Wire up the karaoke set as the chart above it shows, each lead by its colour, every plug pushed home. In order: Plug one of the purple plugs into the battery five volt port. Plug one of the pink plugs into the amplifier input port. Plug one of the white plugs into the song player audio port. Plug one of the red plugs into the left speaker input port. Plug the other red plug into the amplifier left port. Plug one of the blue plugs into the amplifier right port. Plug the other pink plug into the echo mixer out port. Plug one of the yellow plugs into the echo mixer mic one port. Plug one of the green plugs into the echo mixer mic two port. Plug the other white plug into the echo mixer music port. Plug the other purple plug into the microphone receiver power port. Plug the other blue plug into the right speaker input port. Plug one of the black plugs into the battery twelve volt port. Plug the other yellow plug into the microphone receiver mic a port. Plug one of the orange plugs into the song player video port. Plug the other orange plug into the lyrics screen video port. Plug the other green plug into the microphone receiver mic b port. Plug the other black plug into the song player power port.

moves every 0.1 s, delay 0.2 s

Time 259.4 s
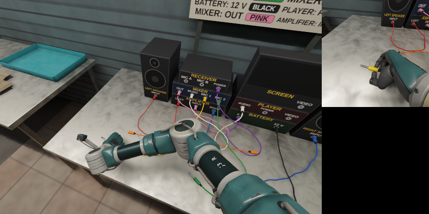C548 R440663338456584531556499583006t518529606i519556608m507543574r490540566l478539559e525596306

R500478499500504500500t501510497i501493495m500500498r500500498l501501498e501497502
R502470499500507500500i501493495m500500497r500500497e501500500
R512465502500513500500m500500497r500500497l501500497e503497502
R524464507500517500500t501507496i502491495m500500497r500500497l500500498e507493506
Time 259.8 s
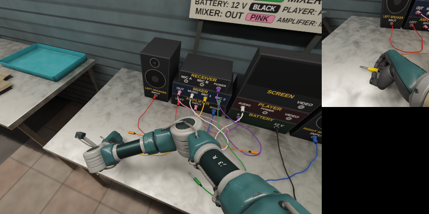C548 R441657338457584532560500580003t518531606i519554608m507543573r490540565l479539558e525595306

R536468512500519500500t500508495i502489494m500500497r500500497l500500498e515492508
R545473516500520499500t501510494i503487492m500500497r500500497l500500498e521491509
R550477518500520499500t500511493i501486490m500500497r500500497l501501498e524479514
R552479519500520500500t501513492i501484489m500500497l500501498e525463519
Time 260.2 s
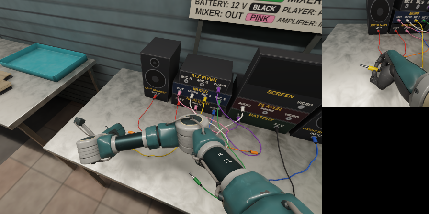C548 R453642342466585541578500563002t518533607i522556609m507544569r490540561l479540555e532592309

R554478520500520500500t501512492m500500497r500501497l500501498e525452520
R555477520499520499500m500500497l500501498e525448517
R554477520499519499500m500501498e524449512
R553478520499519499500r499501499l500501499e523452507
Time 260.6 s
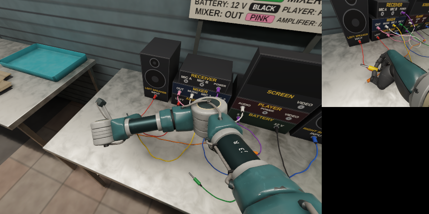C548 R476633350480585549593500538002t518533607i519555608m507544565r490541558l479541553e543574317

R552478519500520500500e523465503
R551477519500520500500e526472500
R551478518499520499500t500510494i503486491m500501499r500501499
R550479519499520499500t500508495i502488493
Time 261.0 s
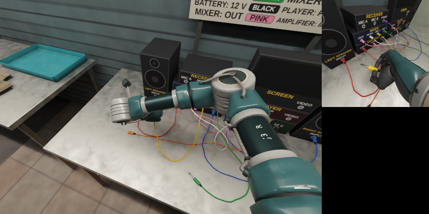C548 R499624359494585553600501510002t518533607i519555608m507544563r490542557l478542551e554557319

R546484522499519500500t500504497i502491495r500501499l500500499
R541488526500517500500t500503497i501492495
R530494528500515499500
R519500528500512499500
